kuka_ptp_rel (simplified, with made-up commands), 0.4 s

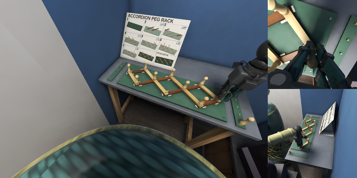R joints 139 52 51 126 115 77 58, 568 -218 54, 0 0 -100, 6 -100 0, 14. Torso joints 453. Base. Camera 118 36 435, 56 30 -77, 47 -88 0

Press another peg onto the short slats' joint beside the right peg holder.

PTP_REL {A1 -0.66, A2 -0.09, A3 -0.52, A4 0.45, A5 -0.92, A6 -0.92, A7 0.44}
GRIP(0.0)
